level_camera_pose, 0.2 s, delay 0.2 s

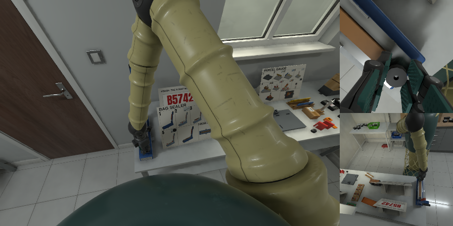R -152 741 358, 0 100 0, 64 0 -77, 25. Base. Head -8 49. Camera 847, 0 76 66, 100 0 0
R462685340500600500564500423025 B500500500 E500500

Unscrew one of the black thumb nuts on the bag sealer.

R462685339500600500600500499017 E499499
